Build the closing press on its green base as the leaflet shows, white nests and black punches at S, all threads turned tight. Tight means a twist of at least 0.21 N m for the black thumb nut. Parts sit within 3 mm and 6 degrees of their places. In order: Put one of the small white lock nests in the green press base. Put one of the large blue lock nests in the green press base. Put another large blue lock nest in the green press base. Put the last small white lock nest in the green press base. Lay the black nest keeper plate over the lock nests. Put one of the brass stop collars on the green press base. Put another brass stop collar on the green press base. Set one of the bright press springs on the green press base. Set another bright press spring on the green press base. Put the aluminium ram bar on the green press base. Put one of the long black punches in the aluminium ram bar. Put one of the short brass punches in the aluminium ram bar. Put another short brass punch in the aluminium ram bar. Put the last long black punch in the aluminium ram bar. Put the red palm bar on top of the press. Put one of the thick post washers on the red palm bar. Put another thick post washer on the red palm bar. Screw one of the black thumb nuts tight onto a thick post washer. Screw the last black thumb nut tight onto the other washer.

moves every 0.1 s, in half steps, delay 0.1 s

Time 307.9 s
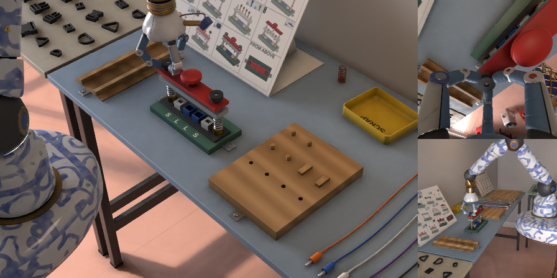C542 R468718553501600499443500418025t500479632i518509632m483512632e415608513

R498498504500458500500t500498500i500500499
R500500502498422500500m498500500
R500500500498402500500i498499498
R500500502498398502500i498498498
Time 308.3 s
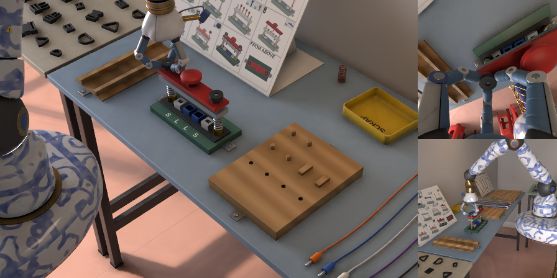C542 R467718553501600499487499401029t500477632i520511632m481511632e417607510

R500498500500398502500i498498498
R500500500500400500500
R498500500500400500500i498497498
R498500500498400500500
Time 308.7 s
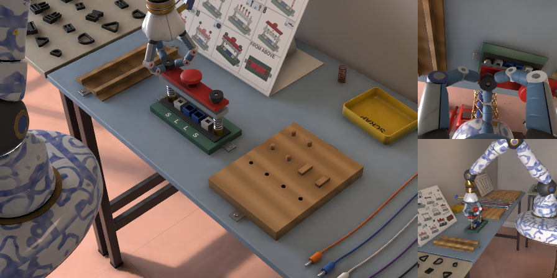C542 R467718553501600499557499418029t500477632i519510631m480511632e422605507

R500498500498400500500
R500498500500398500500i498497499
R500500500500398502500i498497499m501500499
R500500500498400502500
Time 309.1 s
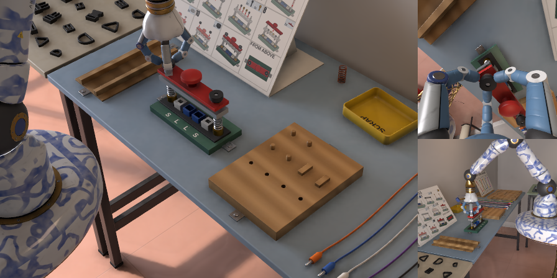C542 R467718553501600500595499469029t500477632i519509630m480511632e426604504

R500500500498400500500
R500500500500400500500i498499499
R500500500500400500500m502501499
R500500498498408500500t500502501i501502502m500501500
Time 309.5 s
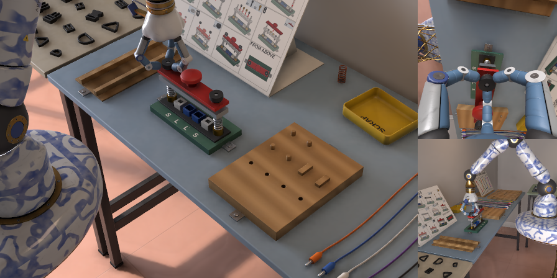C542 R467718553501600500587499549028t500477632i517509630m480512632e431604501

R500498498498442500500t500505501i502503503m499501501
R500498500
Rt500503499i497498499m503498499
R500500502500510500500t500509493i486492491m514491491
